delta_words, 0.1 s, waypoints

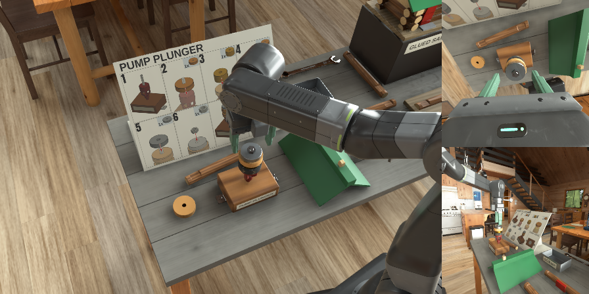R 74 752 574, 0 100 0, 96 0 28, 70. Base. Camera 952, 0 80 60, 100 -1 0

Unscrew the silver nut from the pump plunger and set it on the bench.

R right 1 down 4 near 1 ccw 7 close 40 B500500500
